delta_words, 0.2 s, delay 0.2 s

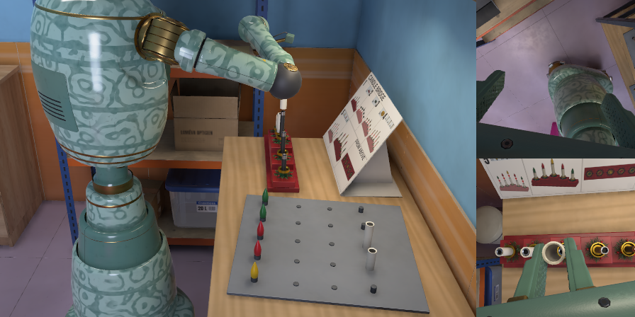R 155 565 1583, 49 87 8, 16 0 -99, 21. L -297 638 1892, 0 100 0, 73 0 -69, 110. Base. Camera 849, 1 47 88, 100 -1 0

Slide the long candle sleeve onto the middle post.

R right 1 down 13 near 1 close 6 L right 0 B500500500
